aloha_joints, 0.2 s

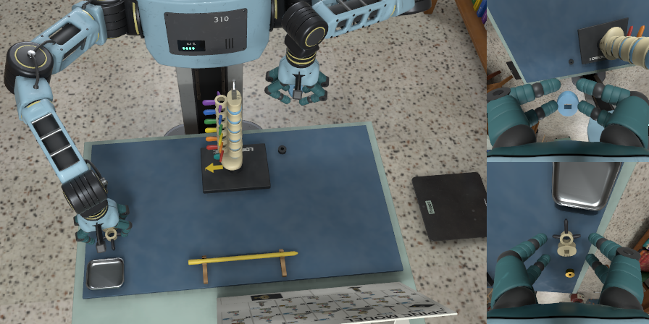R joints 110 36 -119 72 -67 85 -71, 550 -258 71, -11 -2 -99, 17 -99 0, 58, tips 19 -37 131, 19 37 131, -19 37 131, -19 -37 131. L joints 140 53 -105 116 -53 100 -39, 357 184 259, 0 0 -100, -20 -98 0, 17, tips 18 17 108, 19 -16 107, -19 -21 109, -19 22 109. Torso joints 614. Base. Camera 1106 1 1219, -53 5 -85, 8 100 1
[2.439, 0.916, -1.833, 2.026, -0.920, 1.743, -0.675, 0.16, 0.018, 0.017, 0.108, 0.019, -0.016, 0.107, -0.019, -0.021, 0.109, -0.019, 0.022, 0.109, 1.917, 0.633, -2.085, 1.253, -1.173, 1.484, -1.234, 0.52, 0.019, -0.037, 0.131, 0.019, 0.037, 0.131, -0.019, 0.037, 0.131, -0.019, -0.037, 0.131, 0.614, 0.000, 0.000, 0.000]

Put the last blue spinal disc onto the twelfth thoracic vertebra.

[2.494, 0.704, -1.779, 1.767, -0.809, 1.830, -0.591, 0.16, 0.018, 0.017, 0.108, 0.019, -0.017, 0.107, -0.019, -0.016, 0.107, -0.019, 0.017, 0.107, 1.915, 0.633, -2.085, 1.253, -1.173, 1.482, -1.235, 0.52, 0.019, -0.038, 0.131, 0.019, 0.038, 0.131, -0.019, 0.037, 0.131, -0.019, -0.036, 0.131, 0.615, 0.000, 0.000, 0.000]
